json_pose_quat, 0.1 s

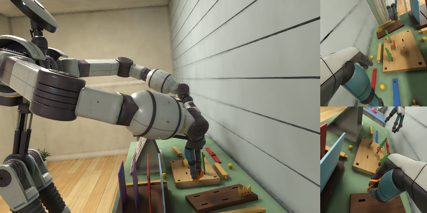R 704 -254 869, 0 0 -100, 26 96 0, 1, tips 21 46 153, 30 67 155, 6 68 154. L 798 256 935, 0 0 -100, -43 90 0, 119, tips 21 14 152, 30 -130 154, 6 -130 154. Base. Camera 555 -1224 1252, 4 99 -11, 100 -5 -9
{"right": {"position": [0.704, -0.254, 0.869], "rotation": [0.001, -0.133, -0.991, 0.001], "gripper": 0.001, "thumb": [0.021, 0.046, 0.153], "index": [0.030, 0.067, 0.155], "middle": [0.006, 0.068, 0.154]}, "left": {"position": [0.798, 0.256, 0.935], "rotation": [0.000, 0.220, -0.976, 0.000], "gripper": 0.119, "thumb": [0.021, 0.014, 0.152], "index": [0.030, -0.130, 0.154], "middle": [0.006, -0.130, 0.154]}, "base": [0.000, 0.000, 0.000]}

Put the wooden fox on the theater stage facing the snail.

{"right": {"position": [0.701, -0.227, 0.872], "rotation": [0.001, -0.210, -0.978, 0.001], "gripper": 0.000, "thumb": [0.023, 0.056, 0.149], "index": [0.029, 0.061, 0.152], "middle": [0.006, 0.064, 0.152]}, "left": {"position": [0.798, 0.256, 0.934], "thumb": [0.021, 0.013, 0.152]}}
